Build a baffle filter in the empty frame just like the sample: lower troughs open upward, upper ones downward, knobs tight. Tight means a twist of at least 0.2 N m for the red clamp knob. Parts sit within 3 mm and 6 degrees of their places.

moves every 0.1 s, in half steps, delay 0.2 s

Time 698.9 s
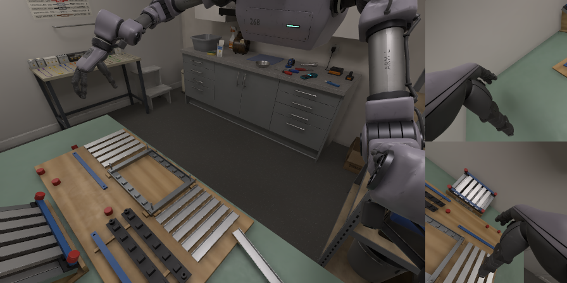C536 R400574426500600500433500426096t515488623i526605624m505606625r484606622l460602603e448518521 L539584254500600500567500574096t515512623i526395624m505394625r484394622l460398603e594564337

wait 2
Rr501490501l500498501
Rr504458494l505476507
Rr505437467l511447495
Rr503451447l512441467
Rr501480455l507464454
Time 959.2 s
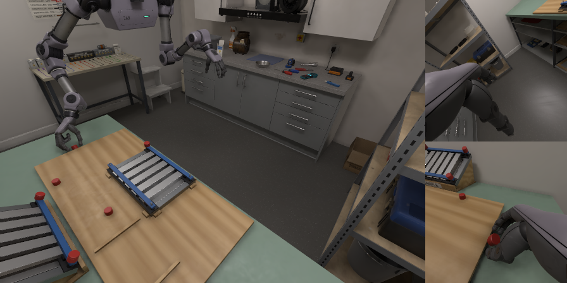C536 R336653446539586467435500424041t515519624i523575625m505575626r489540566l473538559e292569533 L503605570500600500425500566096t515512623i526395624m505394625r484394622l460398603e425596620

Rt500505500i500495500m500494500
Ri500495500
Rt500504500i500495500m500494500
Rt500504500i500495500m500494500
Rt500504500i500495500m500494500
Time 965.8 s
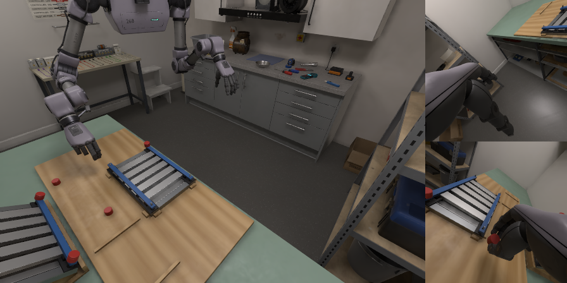C536 R389634406507600499576494435019t515528624i522562625m505562625r488543556l472540551e331585492 L516605509500600500445500583096t515512623i526395624m505394625r484394622l460398603e452596578

R536506488498474508500
R524510492498484506500
R510510496500492504500
R502506498
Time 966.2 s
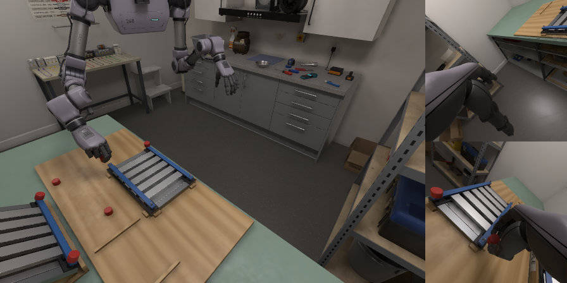C536 R396634403502600499588498452019t515528624i522562625m505562625r488543556l472540551e341586487 L516605509500600500445500583096t515512623i526395624m505394625r484394622l460398603e452596578

hold
hold
hold
R500500500
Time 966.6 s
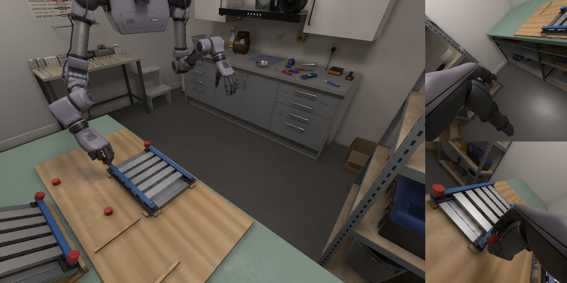C536 R397636402500600500589500455019t515528624i522562625m505562625r488543556l472540551e344586486 L516605509500600500445500583096t515512623i526395624m505394625r484394622l460398603e452596578

hold
Rt503514496m500494498
R502502502
R504506510
R506510516t501509498i500495499m500496499l500501500
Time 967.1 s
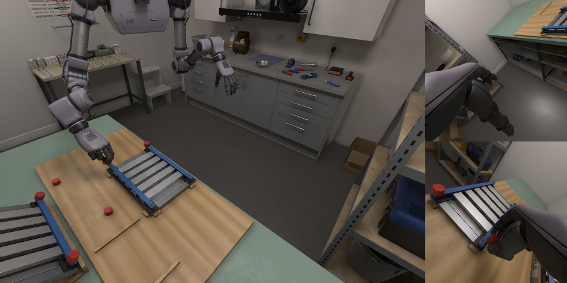C536 R397636402500600499589500455019t516528624i522562625m505562625r488543556l472540551e344586486 L516605509500600500445500583096t515512623i526395624m505394625r484394622l460398603e452596578

R506512514t500509498
R504510504
R502510500m500495498
R500508500
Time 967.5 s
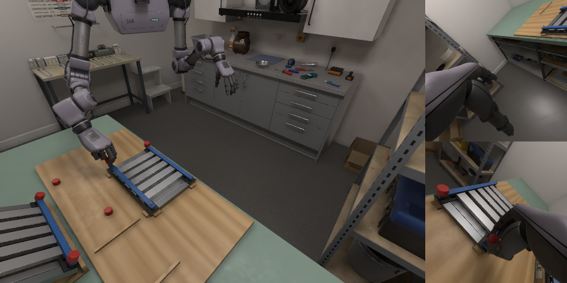C536 R399638405500600500589500455020t516528624i522563626m505562626r488543556l472541551e344587488 L516605509500600500445500583096t515512623i526395624m505394625r484394622l460398603e452596578

R500506500
R500506500
hold
hold
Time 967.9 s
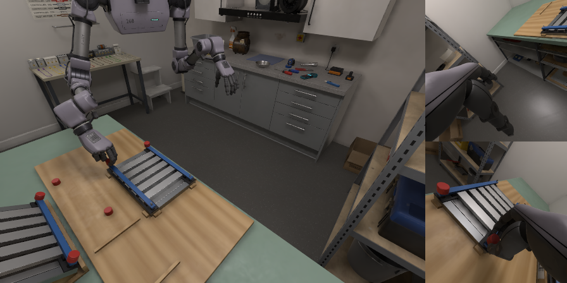C536 R399640405500600499589500455020t515528624i522563625m505562626r488543556l472541551e345588488 L516605509500600500445500583096t515512623i526395624m505394625r484394622l460398603e452596578

hold
R498504502500510500500
R498508504500528500500
R500508504500562500500
R500506502500594500500t501510498i500494498m500494498
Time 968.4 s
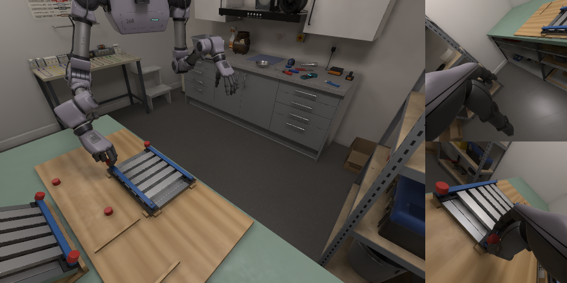C536 R399640405500600500588500452020t515528624i522563625m505562626r488543556l472541551e345588489 L516605509500600500445500583096t515512623i526395624m505394625r484394622l460398603e452596578

R500504504500608500500t502512497i500493498m500493498
R502504504500614500500t502513496m500492497
R502504502500612502500t502512497
R502504502500610502500i499492497
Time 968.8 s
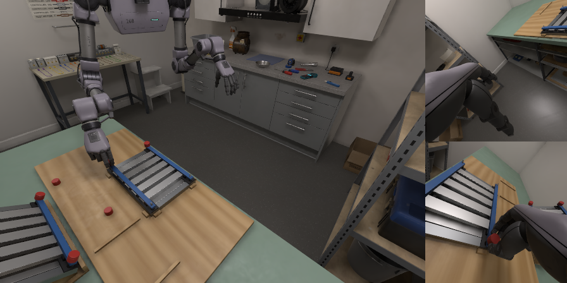C536 R399641405501600500534500406019t515529624i522563625m505563626r488543556l472541551e359594503 L516605509500600500445500583096t515512623i526395624m505394625r484394622l460398603e452596578

R502504502498612502500
R502504502500614502500
R502504502500612502500
R502502502500610500500
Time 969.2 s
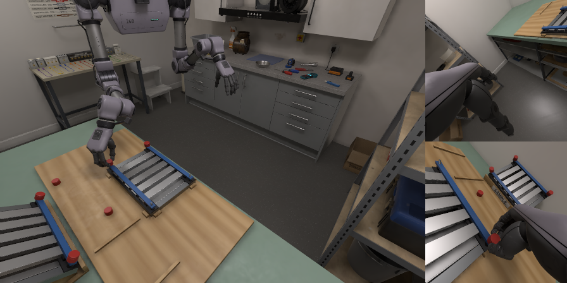C536 R399641405501600500463500407018t515529624i522563625m505562626r488543556l472541551e373594502 L516605509500600500445500583096t515512623i526395624m505394625r484394622l460398603e452596578

R504502502500610500500
R504502502502612500500
R502502502502602500500
R502502502502584500500
